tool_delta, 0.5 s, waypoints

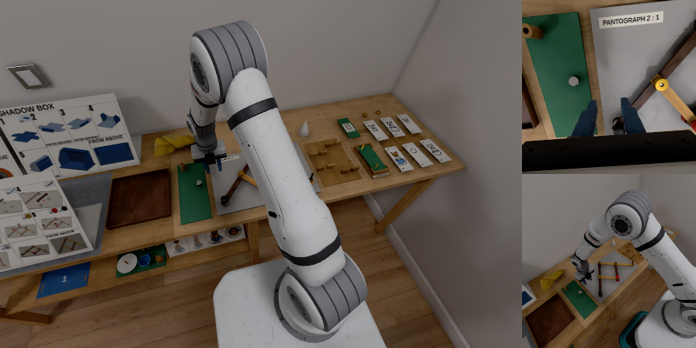R -177 688 543, 1 100 0, 97 -1 25, 34. Base. Head -14 53. Camera 803, 0 80 60, 100 0 0

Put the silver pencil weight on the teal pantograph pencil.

R519430531501500499500 B500500500
